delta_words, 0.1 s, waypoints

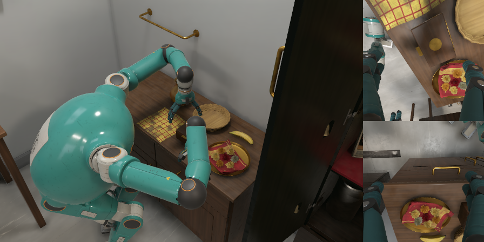R 46 1076 913, 0 100 0, -72 0 70, 126, tips 0 -76 145, 12 74 146, -12 74 147. L 10 1042 1195, 0 100 0, 96 0 27, 126, tips 0 75 146, 12 -74 146, -12 -74 146. Base. Camera 1213, 0 67 74, 100 1 0

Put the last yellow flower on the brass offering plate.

R right 0t500500500i500500500m500500501 L left 20 up 1 away 14 cw 1t500501500i500500500m500500500 B500500501
